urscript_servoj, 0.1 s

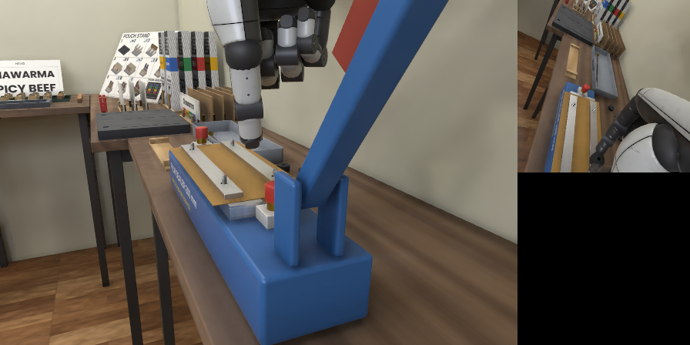R joints 32 13 76 0 114 -133, 554 -148 133, 2 0 -100, 43 90 1, 6, tips 22 46 176, 23 83 178, 9 64 89, -14 60 80, -31 59 73. Torso joints 204. Base. Camera 411 -507 205, 37 88 -31, 92 -39 0
servoj([0.5519, 0.2300, 1.3302, -0.0057, 1.9963, -2.3227])
rq_move(243)
set_thumb([0.022, 0.046, 0.176])
set_index([0.023, 0.083, 0.178])
set_middle([0.009, 0.064, 0.089])
set_ring([-0.014, 0.060, 0.080])
set_little([-0.031, 0.059, 0.073])
set_torso([0.204])
set_base([0.000, 0.000, 0.0000])

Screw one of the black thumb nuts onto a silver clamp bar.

servoj([0.5704, 0.2684, 1.2792, -0.1256, 2.1777, -2.5351])
rq_move(255)
set_thumb([0.024, 0.056, 0.174])
set_index([0.024, 0.074, 0.175])
set_middle([0.009, 0.063, 0.090])
set_ring([-0.014, 0.061, 0.079])
set_little([-0.030, 0.059, 0.073])
set_base([0.000, 0.000, -0.0002])
